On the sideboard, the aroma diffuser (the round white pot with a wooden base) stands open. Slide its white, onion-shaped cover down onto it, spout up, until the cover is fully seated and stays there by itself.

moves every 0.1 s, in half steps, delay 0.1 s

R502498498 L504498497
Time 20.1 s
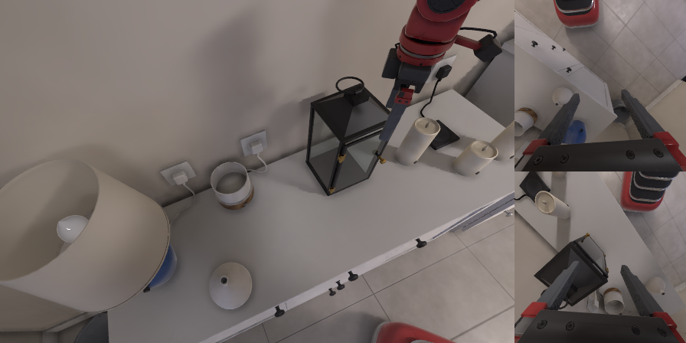C558 R556597338500600500461500408080e598533313 L469603209500600500460500408080e509532181

R489500486e483508495 Le497500505
R465502468500500502500
R435504448 L502498498
R411502432503500504500e426512464 Le497500505
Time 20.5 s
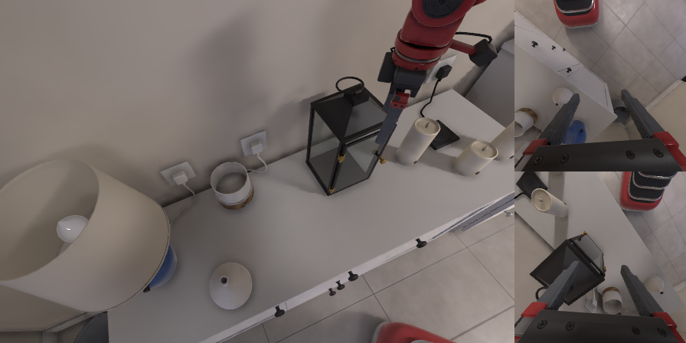C558 R551598334499600500461500408080e594535311 L469603210500600500460500408080e509532181

R397502420
R392504415503500504500e407518451 Le495500505
R393510413503502504500
R395516413
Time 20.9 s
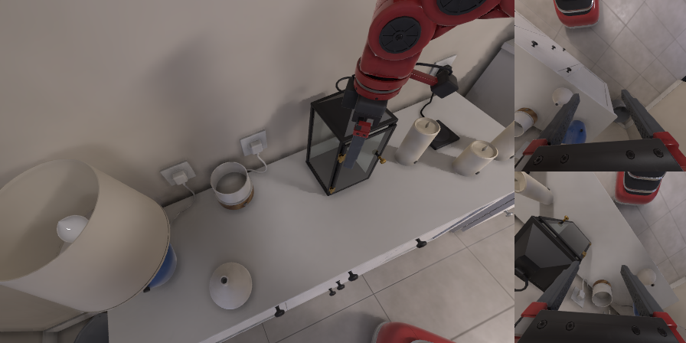C558 R532599321498600501460500408080e579537303 L469603210500600500460500408080e509532181

R399516414503500504500
R403514411503500506500e419508439
R410514416506502511500e437528439 Le497502505
R418516426510504520495
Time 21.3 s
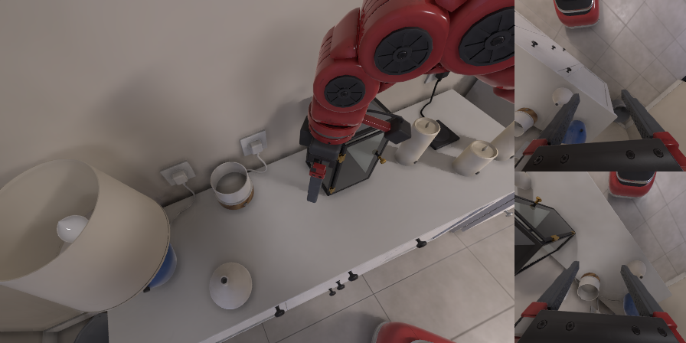C558 R514602306495600503460501408080e565538293 L469603209500600500460500408080e509532181

R436514443513504524500
R453510458511502524500e502540461 Le497500505
R463506469511500522500e500562457 Le497498505
R466500474511500522500e489584443
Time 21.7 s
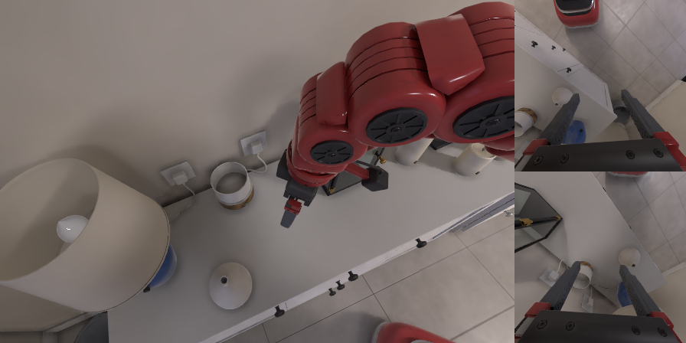C558 R504604298483598510458502409075e564546285 L469603209500600500461500408080e509532181

R467500478510502520500e476596417
R469506478509506523500e465602387
R468516470511506524500
R466522462514508528495
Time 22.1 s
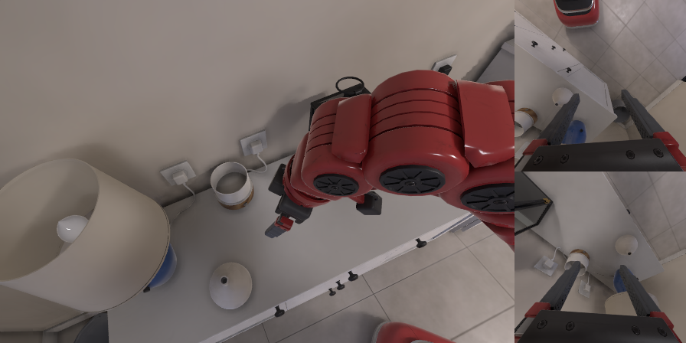C558 R496605294469594516457501410075e559562268 L468603210500600500460500408080e509532181

R458522453519508533500
R449522449523508536492e489582349
R446522445526508538500e494588356
R444520446526508540497e504592373
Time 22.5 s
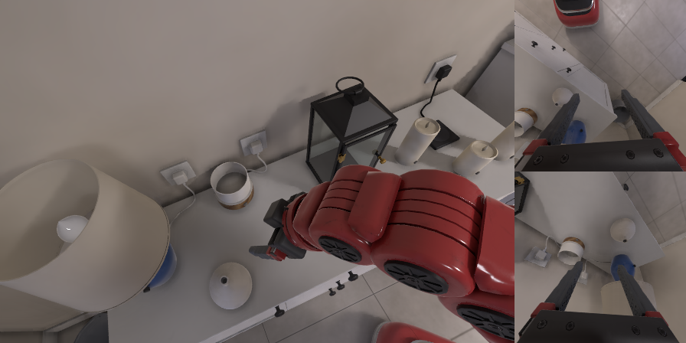C558 R488609285452583527452501412067e557575243 L469603209500600500460500408080e509533181

R444514444527508542500e514594387
R445512439527508544497
R445508437527508544500
R447508439525508542500
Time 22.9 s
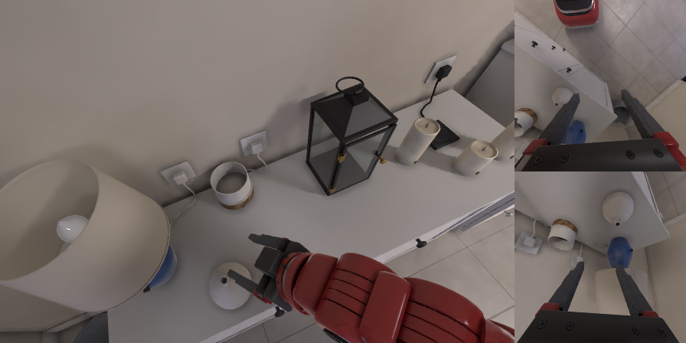C558 R479612277437568539448501414061e558586229 L469603209500600500460500408080e509533181

R455506448520506539500
R467506458516502529500
R480502473510500518500
R491498487506500511503
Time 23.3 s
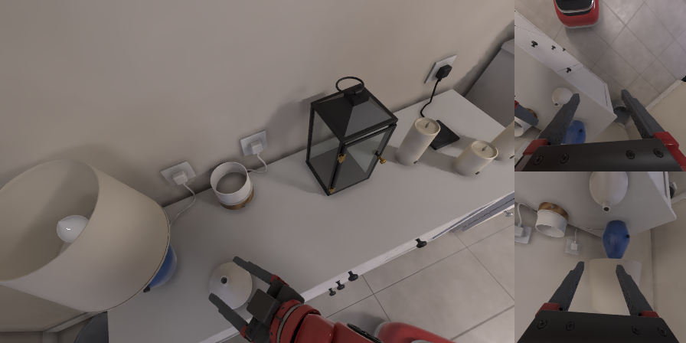C558 R471614268428550548445500416061e563598218 L468603209500600500461500408080e509533181

hold
R502498502500500502500
R502496502500500500497
hold
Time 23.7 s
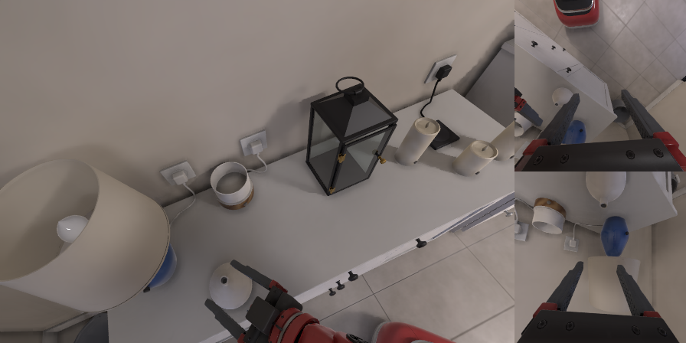C558 R470614267426547549445500417064e564600217 L469603209500600500460500408080e509533181

hold
R502498500500500500506
hold
hold
R502504502e499510504 L504504499e499504504
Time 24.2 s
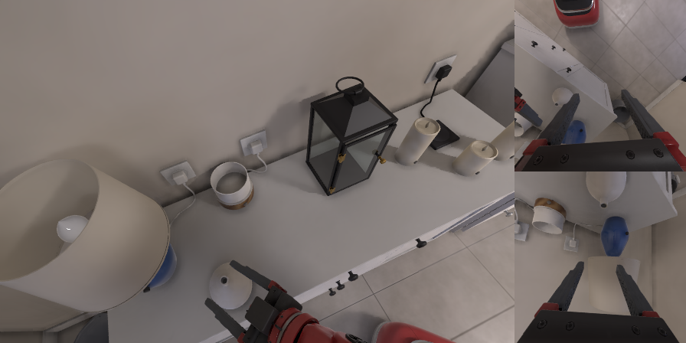C558 R470614267426547549445501417060e564600217 L469603209500600500460500408080e509533181

R502516502e499522504 L504516499e499516504
R504532501e499538504 L504532499e497534505
R502546500e501548504 L504546499e498548502
R502558500e501558504 L504560501e497560505
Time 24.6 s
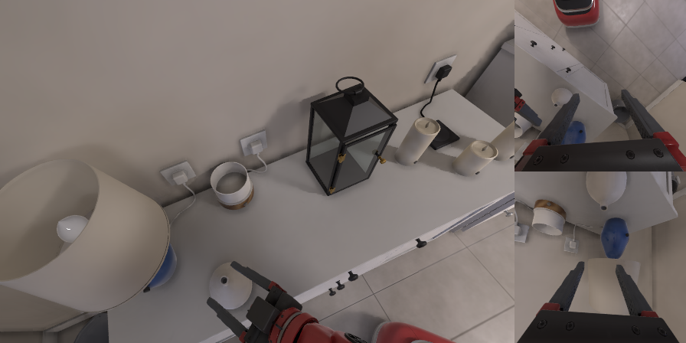C558 R470618267426547549445501417060e564606217 L469607209500600500460500408080e509537181

R502560500e501558504 L502560502e497560505
R502554500e501554504 L502554502e497554505
R502544500e500546502 L504542499e498544502
R504540499e498542502 L504538499e498542502
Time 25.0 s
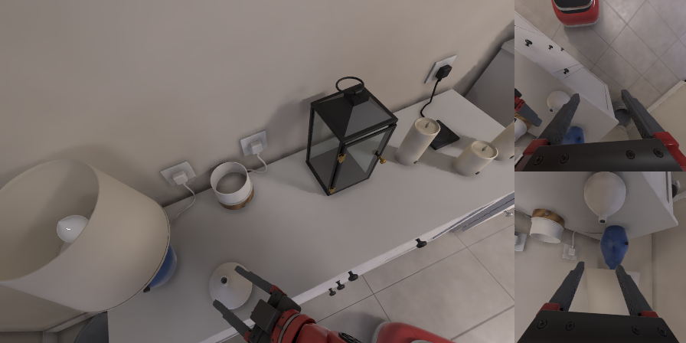C558 R470628267426547549445500417060e564615217 L468617209500600500460500408080e509547181

R504538501e498544502 L504538499e498542502
R502536502e498542502 L504538499e497542505
R502536500e496542503 L502538500e499542504
R502544502e498546502 L502544500e499548504
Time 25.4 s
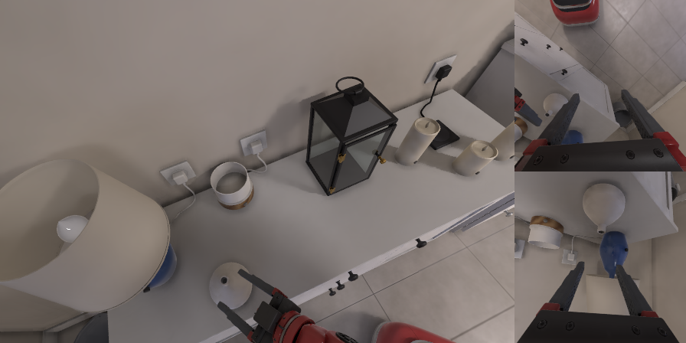C558 R470635267426547549445500416060e564622217 L469624209500600500460500408080e509554181

R502552502e498552502 L504550501e499554504
R502556500e499558504 L504554501e499558504
R502554500e499558504 L504554501e499556504
R502550500e499556504 L502552500e498556502
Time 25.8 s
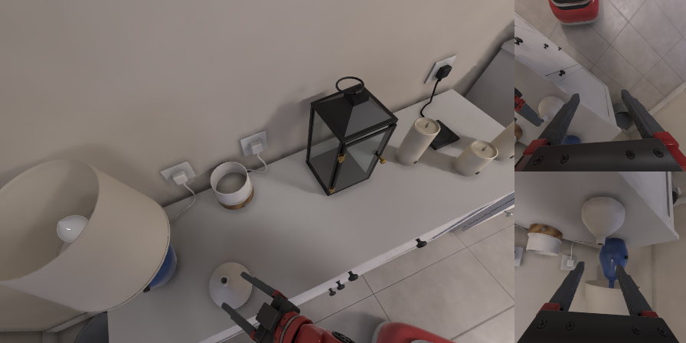C558 R470643267427547549445501417060e564629217 L469632209500600500460500408080e509561181

R502546500e498552502 L504546499e497552505
R502536500e496546503 L504538499e497548505
R502524502 L504524499
hold
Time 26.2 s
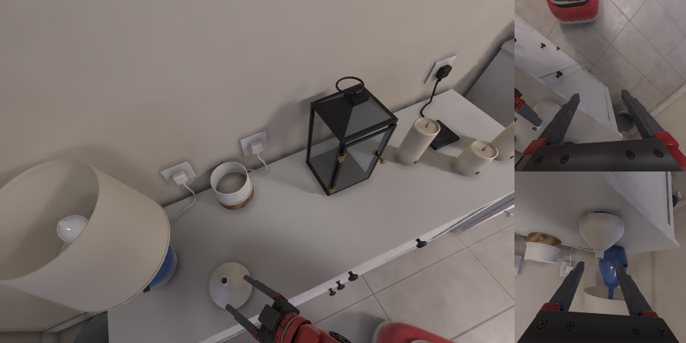C558 R470653267426547549445501417060e564640217 L469642209500600500460500408080e509572181

hold
hold
R488508511500500502503
R472516522500500502494
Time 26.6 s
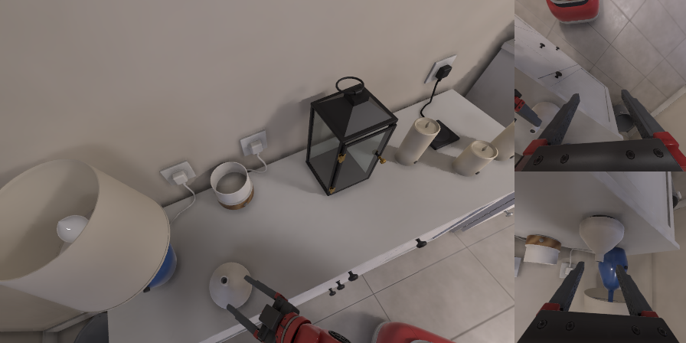C558 R470653267426547549445500417060e564640217 L469643209500600500460500408080e509572181

R458524535 L502498502
R453526540500498500490
R456524535498498500500
R465522529498498500490
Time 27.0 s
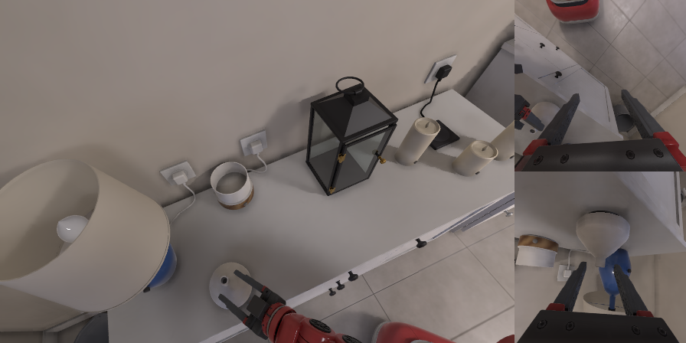C558 R462658274426547549445500417052e558641227 L469643209500600500460500408080e509572181

R478514521
R488506511
hold
R500498502
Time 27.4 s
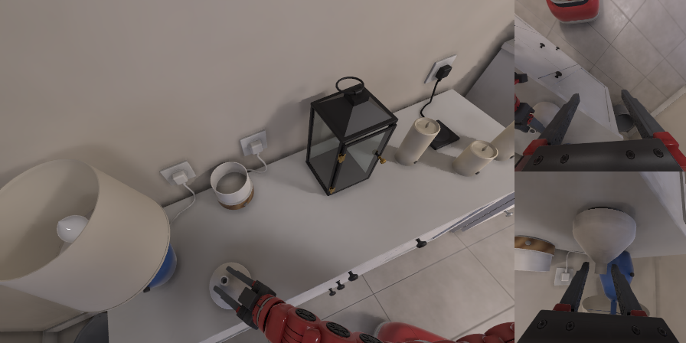C558 R459661276426547549445500417042e556641231 L469643209500600500460500408080e509572181

hold
R500498502500500500460
R502498502500500500460
R502498502500500500460
R502498500500500500471
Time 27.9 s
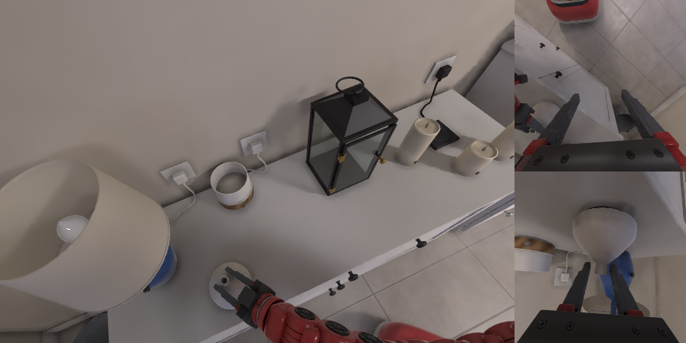C558 R458661276426547549445500416023e556641231 L469643209500600500460500408080e509572181

hold
hold
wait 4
R504496501
hold
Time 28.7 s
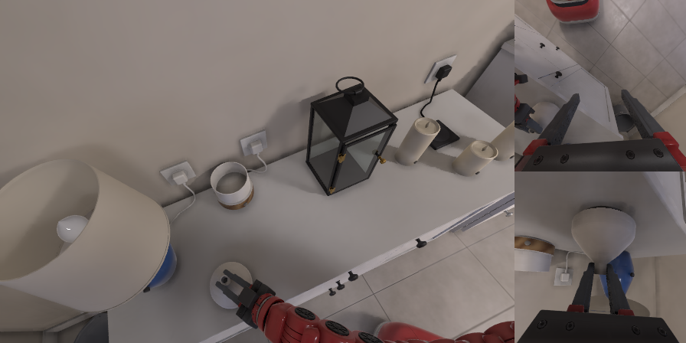C558 R458661276426547549445500417021e556641232 L469643209500600500460500408080e509572181

hold
hold
R502470510
R500444520
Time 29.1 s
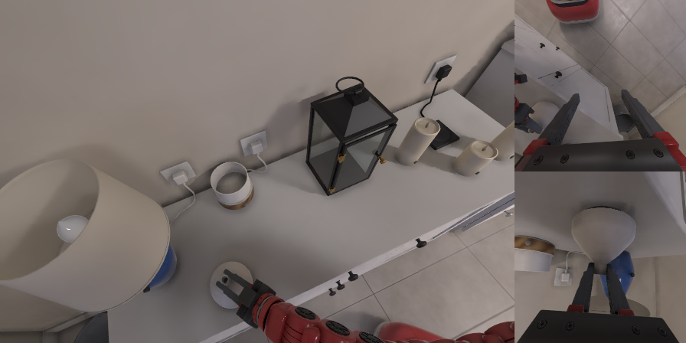C558 R459660277426547549445500416021e556641232 L469643209500600500460500408080e509572181

R499414535
R501400545
R502390551
R503388558
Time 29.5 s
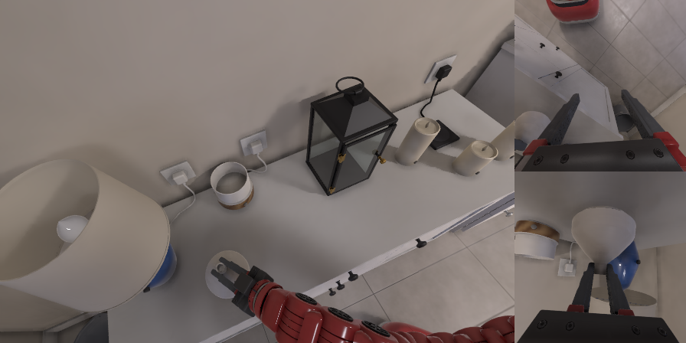C558 R458646282426547548445500416021e554634235 L469643209500600500460500408080e509572181

R503400569
R502410583
R499432598
R497454607
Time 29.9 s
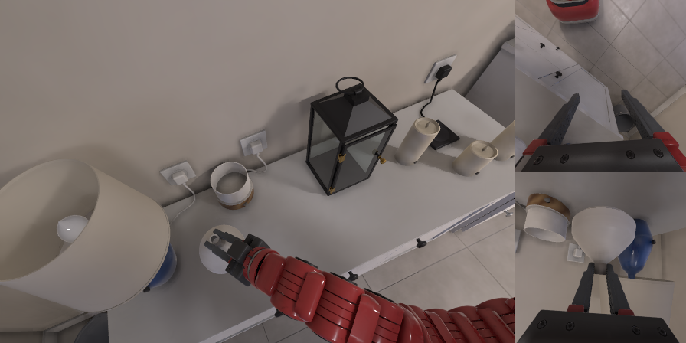C558 R458629297427547549445500417021e550621248 L469643209500600500460500408080e509572181

R496472617500498502500
R500488624
R498496627e512468624
R498502625
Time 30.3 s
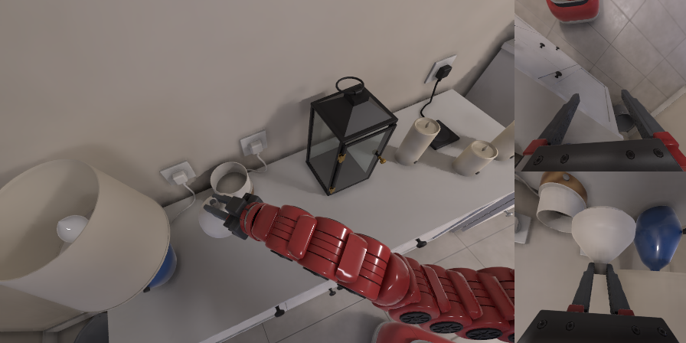C558 R458626315426547549445501417021e549616263 L469643209500600500460500408080e509572181

R500502624
R504502622
R504506611
R507518598
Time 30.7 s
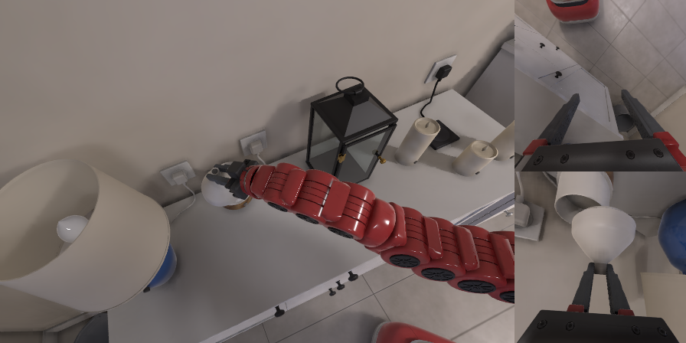C558 R457627337426547549445501416021e552609282 L469643209500600500460500408080e509572181

R509524566
R509528537
R506518511
hold
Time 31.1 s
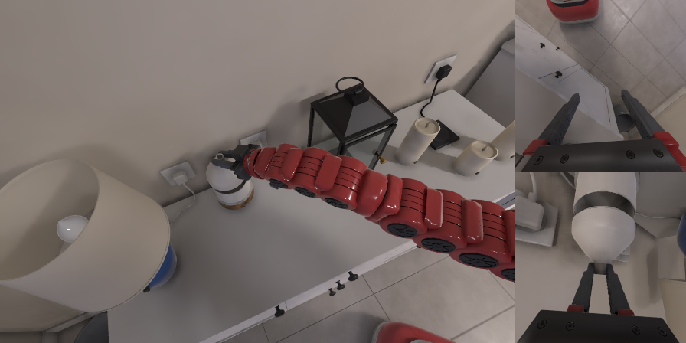C558 R458631348426547548445500416021e554603293 L469643209500600500460500408080e509572181

hold
R502498498
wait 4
R502496498
hold
hold
R502502500
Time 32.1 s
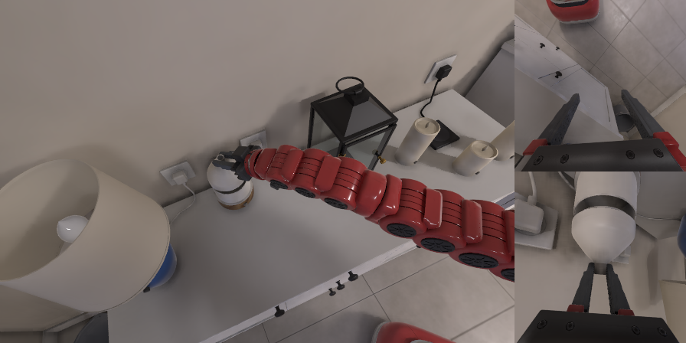C558 R458632348426547548445500416021e554603293 L469643209500600500460500408080e509572181

R502510502
R504516501
R504518499
R504516497
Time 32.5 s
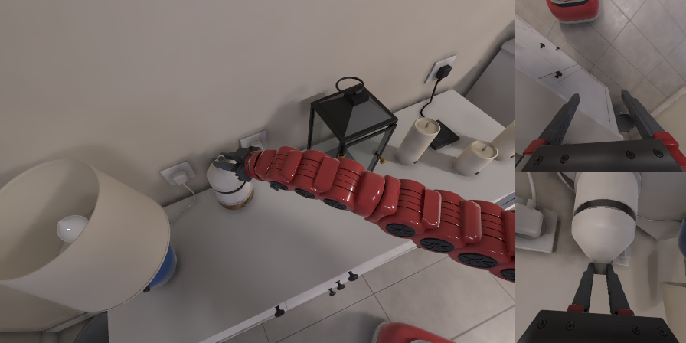C558 R458634349426547548445500416021e554605294 L469643209500600500460500408080e509572181

R502514498
R502512498
R502510498
hold
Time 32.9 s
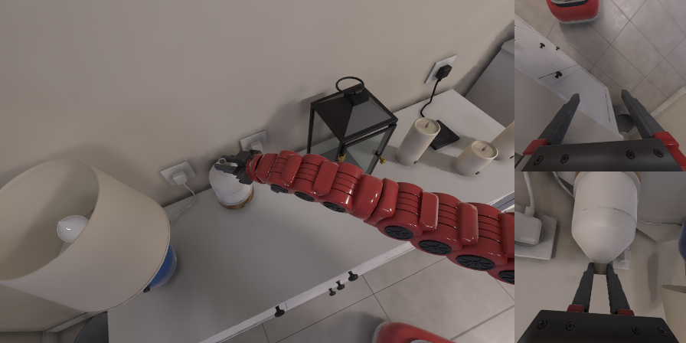C558 R458637349426546548445500416021e554607293 L469643209500600500460500408080e509572181

R502504498
hold
hold
R502504498500500500523
hold
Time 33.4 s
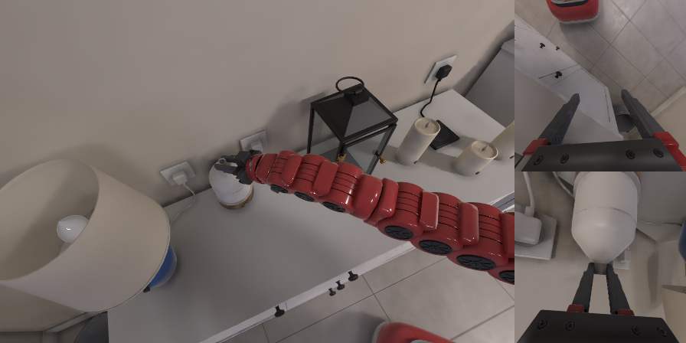C558 R458637349426546548445500416021e554606293 L469643209500600500460500408080e509572181

hold
hold
hold
hold
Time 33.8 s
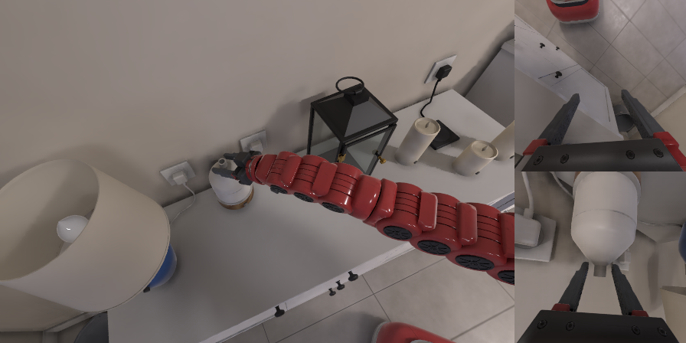C558 R458638349426547548445500416044e554607293 L469643209500600500460500408080e509572181

R511490492502500500507
R527480482e518522490
R545464471502500500511
R560456462500500500500
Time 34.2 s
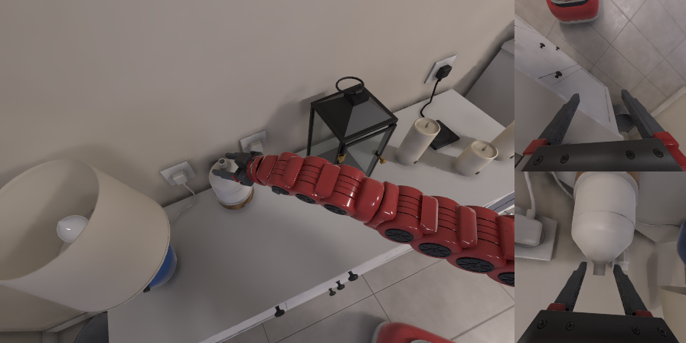C558 R460636347426547549445501416058e557611291 L469643209500600500460500408080e509572181

R567446456500500500511
R573446457
R572450461500502500507
R563456467 L502498500
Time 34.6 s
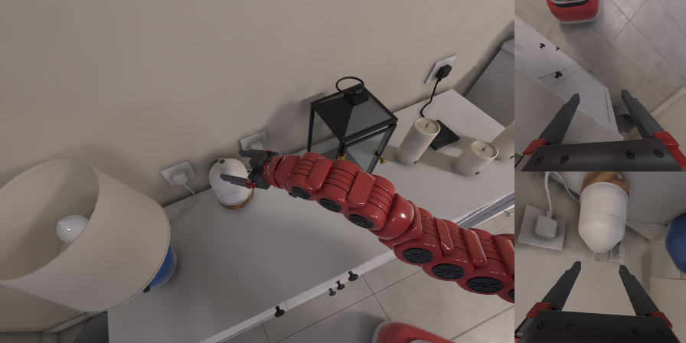C558 R471627339426546548446501416079e561617280 L469643209500600500460500408080e509572181

R546468477
hold
hold
R504496499
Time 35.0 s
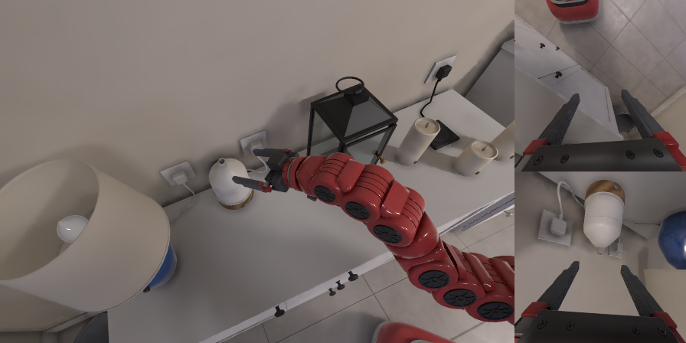C558 R479622335426546549445500416080e562617275 L469643209500600500460500408080e509572181

R504496499500500500500
hold
hold
hold
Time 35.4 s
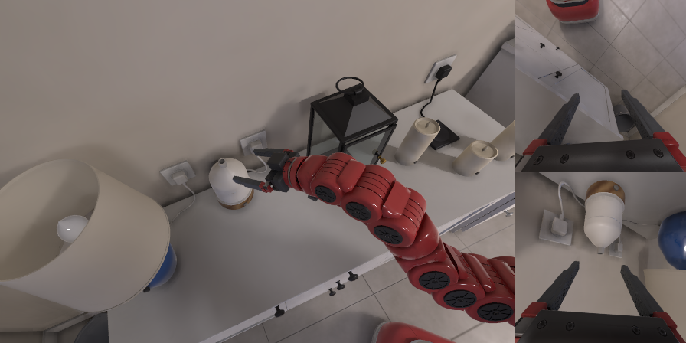C558 R479622335426546549445500416080e562617275 L469643209500600500460500408080e509572181

hold
hold
hold
hold
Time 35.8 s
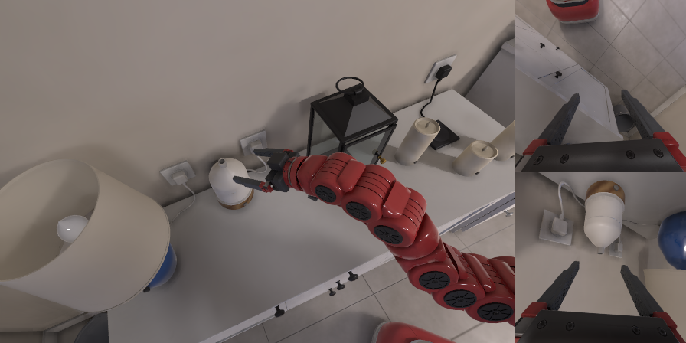C558 R479622335426546549445500416080e562617275 L469643209500600500460500408080e509572181

hold
hold
hold
hold
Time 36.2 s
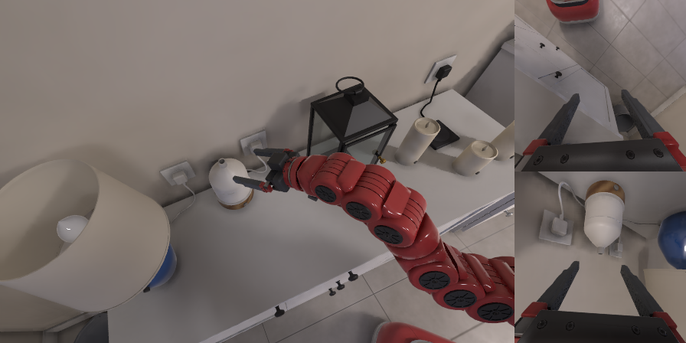C558 R479622335426546549445500416080e562617275 L469643209500600500460500408080e509572181

done
